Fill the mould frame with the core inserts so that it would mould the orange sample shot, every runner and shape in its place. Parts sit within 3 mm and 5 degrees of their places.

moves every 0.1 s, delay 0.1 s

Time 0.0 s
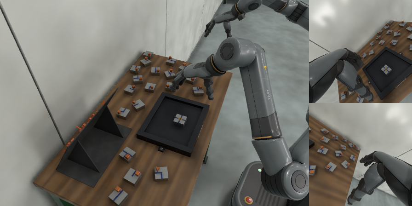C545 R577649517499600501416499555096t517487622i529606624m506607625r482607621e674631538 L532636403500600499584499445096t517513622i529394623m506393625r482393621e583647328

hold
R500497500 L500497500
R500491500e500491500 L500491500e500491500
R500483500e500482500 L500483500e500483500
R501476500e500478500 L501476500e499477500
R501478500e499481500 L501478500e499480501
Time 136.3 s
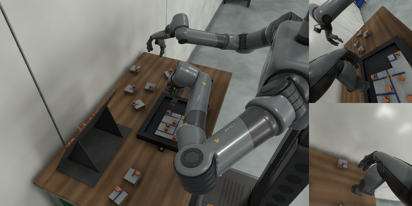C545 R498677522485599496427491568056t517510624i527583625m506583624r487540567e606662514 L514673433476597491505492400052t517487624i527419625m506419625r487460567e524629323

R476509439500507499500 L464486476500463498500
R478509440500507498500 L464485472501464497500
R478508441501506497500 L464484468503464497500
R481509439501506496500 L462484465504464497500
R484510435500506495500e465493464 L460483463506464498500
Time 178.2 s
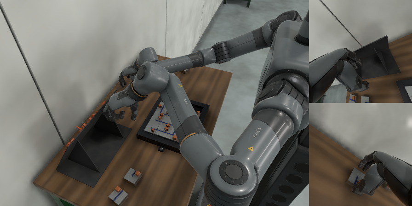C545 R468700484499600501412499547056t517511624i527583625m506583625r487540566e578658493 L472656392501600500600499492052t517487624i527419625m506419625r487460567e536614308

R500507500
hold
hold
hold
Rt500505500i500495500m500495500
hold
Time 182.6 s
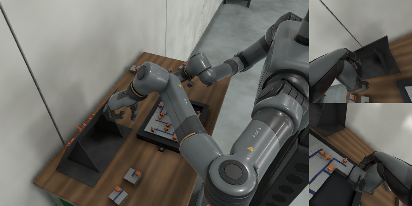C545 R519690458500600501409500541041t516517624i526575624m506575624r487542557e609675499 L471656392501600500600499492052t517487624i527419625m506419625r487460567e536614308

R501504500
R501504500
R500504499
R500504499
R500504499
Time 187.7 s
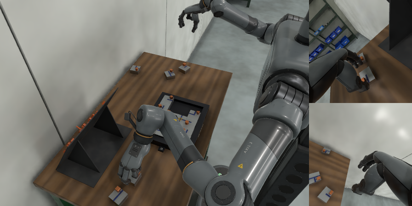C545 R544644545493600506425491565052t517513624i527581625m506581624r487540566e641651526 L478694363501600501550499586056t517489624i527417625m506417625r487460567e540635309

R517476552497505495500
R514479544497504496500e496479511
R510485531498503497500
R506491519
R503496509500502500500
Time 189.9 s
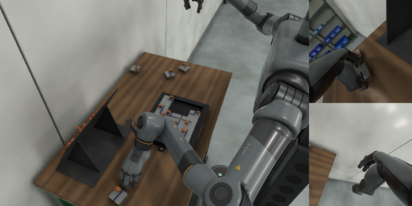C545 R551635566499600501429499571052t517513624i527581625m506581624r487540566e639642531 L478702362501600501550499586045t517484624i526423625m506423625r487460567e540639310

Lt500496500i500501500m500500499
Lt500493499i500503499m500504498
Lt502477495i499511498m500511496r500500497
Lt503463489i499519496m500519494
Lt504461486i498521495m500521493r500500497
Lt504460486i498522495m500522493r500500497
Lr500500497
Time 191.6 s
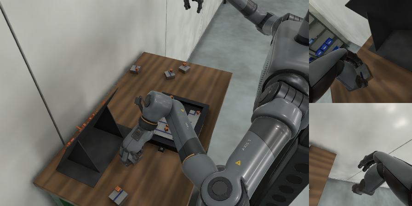C545 R551635566499600501429499571052t517513624i527581625m506581624r487540566e639642531 L481683379501600500578499563041t516482623i526424625m506424624r487458557e536632311

L512486552500537500500e490499509
L514490551500538500500e491501509
L516492551501538500500e492502509
L517494549501537500500e492502509
L518496547501537500500e492501509
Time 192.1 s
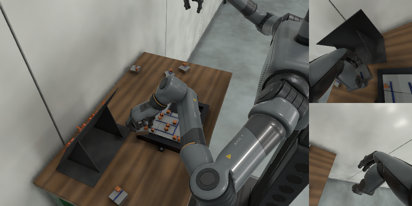C545 R551635566499600501429499571052t517513624i527581625m506581624r487540566e639642531 L488678403501600499600500506041t516482623i526424625m506424624r487458557e532633315

L520497544501538499500e493500508
L521497541501537499500e494500507
L521499537501537500500e494499507
L522502534501538500500
L522503532501538499500t506460485r500499500
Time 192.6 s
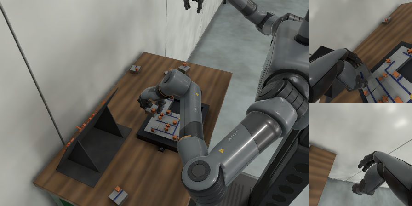C545 R551635566499600501429499571052t517513624i527581625m506581624r487540566e639642531 L499678427500600498576499435041t516482623i526424625m506424624r487458557e527633321

L522504530501537499500
L523504527501537499500
L524505525501537499500
L525505524501537500500
L525506522501537500500
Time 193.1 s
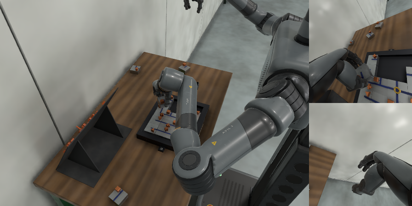C545 R551635566499600501429499571052t517513624i527581625m506581624r487540566e639642531 L511681441499600498516499401041t517481623i526424625m506424624r486457557e521632328

L525506518501536499500
L525505515500534499500
L520506511500527499500
L514507507500519499500
L508508502500510499500
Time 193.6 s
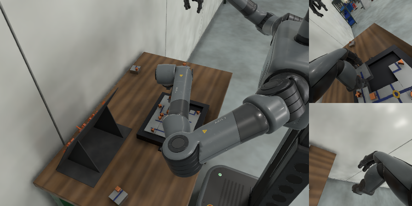C545 R551635566499600501429499571052t517513624i527581625m506581624r487540566e639642531 L522685449499600499463499407041t517481623i526424625m506424624r486457557e516633339

L504507500501504500500
L501504500
L500501500500500500500
hold
hold
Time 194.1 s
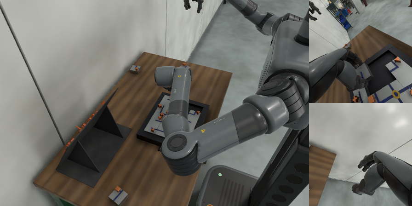C545 R551635566499600501429499571052t517513624i527581625m506581624r487540566e639642531 L522688449499600499459499409041t517481623i526424625m506424624r486457557e516634340

L500501499500500499500
L500506498e500499500
L500511498500501499500
L500515499
L501517500
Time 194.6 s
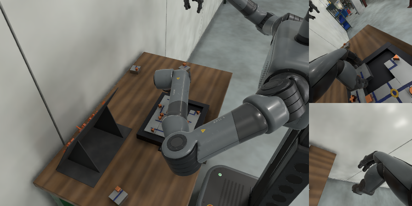C545 R551635566499600501429499571052t517513624i527581625m506581624r487540566e639642531 L522693448501600499458499409041t517481623i526424625m506424624r486457557e517635340

L501515500
L499511500
L498507500
hold
L500500500
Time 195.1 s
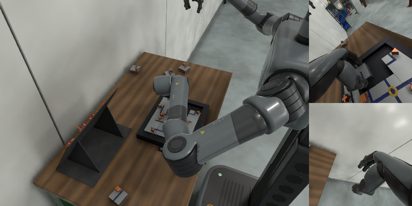C545 R551635566499600501429499571052t517513624i527581625m506581624r487540566e639642531 L522698449500600499458500409041t517482623i526424625m506424624r486457557e517638340

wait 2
L500501500t502478495i499511498m500511497
Lt500501500i500501500m500501500
L500500499i500499500m500499500
L500499499498500501500t500501500i500498500m500498500
L501497501489500505500t500501500i500498500m500498500
L502494503480500510500t500502500i500498500m500498500
L502492503476500512500t500506500i501494500m500494500r500501504
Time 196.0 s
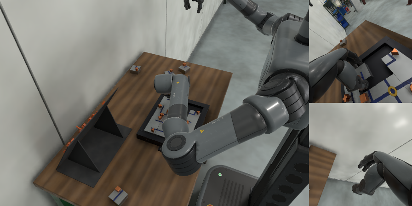C545 R551635566499600501429499571052t517513624i527581625m506581624r487540566e639642531 L522698449496599489458488410047t517485623i526421625m506421625r486457557e514636347

L501493501477500511500t500504500r500502506
L497495494485500508500t500502500i500497500m500496500r500502507
L493498486t500499500i500501500m500499500r500501506
L493499483499500501500m500501500r500501504
L494499485m500502500
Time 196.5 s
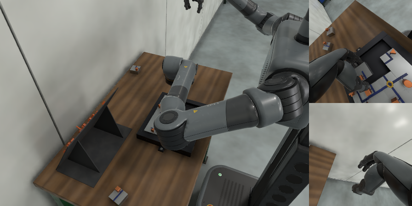C545 R551635566499600501429499571052t517513624i527581625m506581624r487540566e639642531 L520695445482591463462459417057t517488623i527415625m506415625r487459565e511631354

L497499492m500502500
Li500503500
Lm500503500
Li500504500m500503500
L499499499t500502500i500502500m500501500
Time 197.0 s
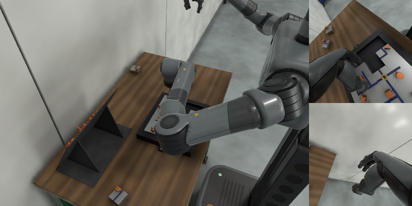C545 R551635566499600501429499571052t517513624i527581625m506581624r487540566e639642531 L519695443482591463462459417056t517488623i527415625m506415625r487460566e512631352

L499491500
L499482500m500501499
L496476497504498498500
L491475492508496494500
L479483481514495490500m500501500e510491457
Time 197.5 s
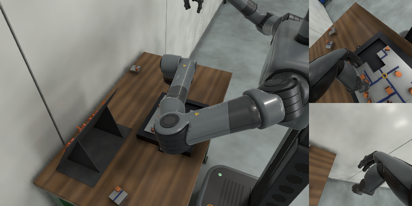C545 R551635566499600501429499571052t517513624i527581625m506581624r487540566e639642531 L518687442485593466463463415056t517489623i527417625m506416624r487460566e512627347

L469493471519494487500e518491444
L460496460521496486500
L455495454519500486500
L457496450514503488500
L461498448510506491500
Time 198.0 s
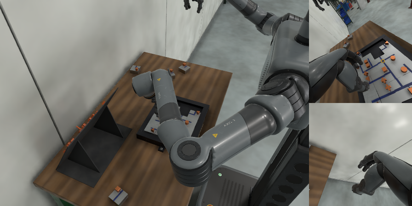C545 R551635566499600501429499570052t517513624i527581625m506581624r487540566e639642531 L500683423509600498463501407056t517490623i527417625m506417624r487460566e523623323

L465499445506508494500
L468500443504509496500
L470502442501510498500e503497496
L472503443499509500500e501496498
L475504442498508502500e501495497
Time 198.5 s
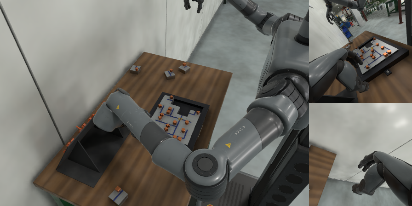C545 R551635566499600501429499571052t517513624i527581625m506581624r487540566e639642531 L482682394516598506450513414056t517490623i527417625m506417624r487460566e526622317

L477505440498507503500e505496494
L479506438498506505500e506495493
L481507438497505506500e506494493
L483509441497504507500
L485511446497503507500
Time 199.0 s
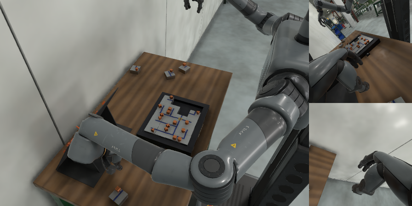C545 R551635566499600501429499571052t517513624i527581625m506581624r487540566e639642531 L471685362508600502441507420056t517490623i527417625m506417624r487460566e530619314

L489516457498502506500
L493519470499501505500
L496518483
L499513493499500501500
L500508499
